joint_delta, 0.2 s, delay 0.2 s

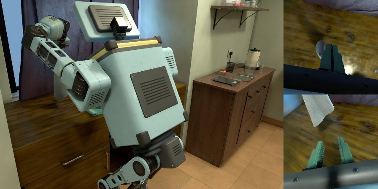R joints 96 47 -84 134 16 -53 64, 494 -48 911, 68 58 -44, 65 -76 0, 30. L joints 151 18 -103 76 98 -81 58, 633 85 1112, 43 0 -90, 1 -100 0, 2. Torso joints 366. Base. Camera -728 745 1399, 64 -69 -36, -72 -69 4

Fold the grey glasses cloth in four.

L500500500500500500500501 B500500500
